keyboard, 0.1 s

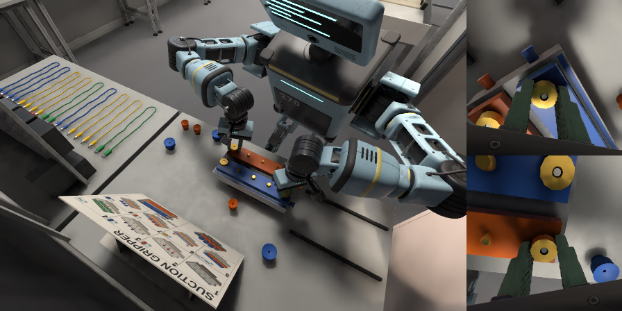R 24 620 477, -1 100 1, -99 -1 14, 26. L 189 621 299, 0 100 0, -96 0 -27, 25. Base. Camera 729, 3 82 58, 100 -3 0

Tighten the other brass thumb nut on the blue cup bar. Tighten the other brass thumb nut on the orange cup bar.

R> e12 x10 L> f1 e12 x8
